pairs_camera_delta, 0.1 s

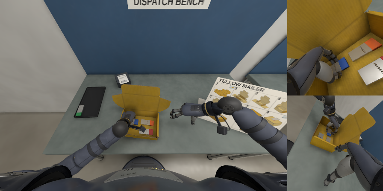R 216 135 536, -7 60 80, -94 -31 16, 96, tips 16 -12 123, 24 104 125, 6 106 125, -10 40 66, -21 39 60. L -77 177 661, 1 55 84, -12 83 -54, 31, tips 16 -22 124, 24 -69 125, 6 -69 126, -10 -43 56, -22 -42 51. Base. Head 0 52. Camera 648, 0 -62 -78

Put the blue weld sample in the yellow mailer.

R: position x=+0 y=+0 z=+0 thumb thumb_x=+0 thumb_y=+1 thumb_z=+0 index index_x=+0 index_y=+1 index_z=+0 middle middle_x=+1 middle_y=+0 middle_z=+0 ring ring_x=+0 ring_y=+0 ring_z=+0 little little_x=+1 little_y=-1 little_z=+1 | L: position x=-1 y=+1 z=+1 rotation rx=-0.1 ry=+0.0 rz=+0.0 grip=+4 thumb thumb_x=+0 thumb_y=+2 thumb_z=+0 index index_x=+1 index_y=-3 index_z=+0 middle middle_x=+0 middle_y=-3 middle_z=+0 ring ring_x=+0 ring_y=+0 ring_z=+0 little little_x=+0 little_y=+0 little_z=+0 | base forward=+0 left=+0 turn_left=+0.0
